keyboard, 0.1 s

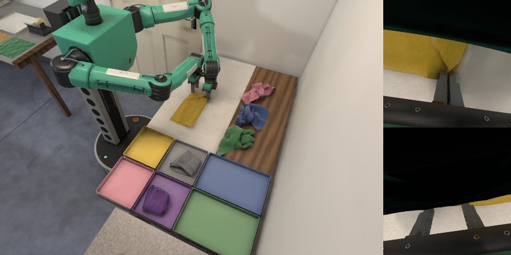R 21 979 1078, -2 100 -3, -45 -4 -89, 48. L 105 988 1018, -2 100 -3, 45 4 89, 2. Base. Camera 1013, 0 79 61, 100 0 0

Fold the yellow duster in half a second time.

R> f5 s3 e2 L> z3
